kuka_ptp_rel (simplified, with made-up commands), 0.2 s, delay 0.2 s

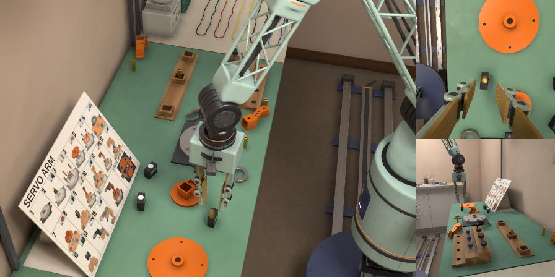R joints -25 29 125 -2 25 -56, 572 251 103, 0 -2 -100, 99 -12 1, 44. Torso joints 55. Base. Camera 419 1253 1339, 12 -70 -71, -98 -21 4

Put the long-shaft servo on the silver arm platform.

PTP_REL {A1 0.15, A2 0.96, A3 0.71, A4 0.96, A5 -1.92, A6 -2.56}
